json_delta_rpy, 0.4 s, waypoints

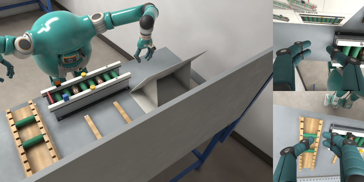R 311 -367 264, -2 13 -99, -21 97 13, 19, tips 0 -19 145, 12 17 146, -12 17 146. L 469 310 192, 0 0 -100, 0 -100 0, 36, tips 0 27 146, 12 -26 147, -12 -26 147. Base. Camera 1207 -290 984, -52 40 -75, 56 82 5

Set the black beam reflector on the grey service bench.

{"right": {"position": {"x": 25.1, "y": 66.5, "z": -34.7}, "rotation": {"roll": 6.7, "pitch": -2.0, "yaw": 26.8}, "grip": 0.16, "thumb": {"thumb_x": 0.0, "thumb_y": 0.2, "thumb_z": -0.1}, "index": {"index_x": 0.0, "index_y": 0.5, "index_z": 0.1}, "middle": {"middle_x": 0.0, "middle_y": 0.5, "middle_z": 0.1}}, "left": {"position": {"x": 0.2, "y": 0.0, "z": 0.8}, "rotation": {"roll": -0.1, "pitch": 0.2, "yaw": 0.0}, "index": {"index_x": 0.0, "index_y": -0.3, "index_z": 0.2}, "middle": {"middle_x": 0.0, "middle_y": -0.3, "middle_z": 0.2}}, "base": {"forward": 0.0, "left": 0.2, "turn_left": 0.0}}
